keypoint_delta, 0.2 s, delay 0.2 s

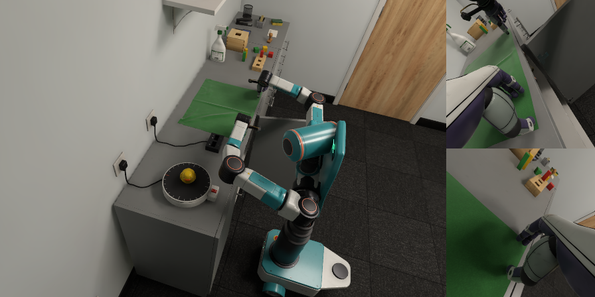R 343 1207 1613, 0 100 0, 17 0 98, 50, tips 15 15 122, 23 79 123, 6 80 123, -9 31 78, -18 32 70. L 220 1206 1219, 0 100 0, -16 0 -99, 49, tips 15 -15 122, 21 -80 123, 4 -80 123, -12 -80 120, -28 -82 106. Camera 2086, 6 74 67, 100 -9 0

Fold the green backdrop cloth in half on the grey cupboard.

R500505500498501495500501504t500500500i500500500m500499500r500500499l500500501 L500503500500500496501500504t500500500i500500500m500500500r500499500l500500500
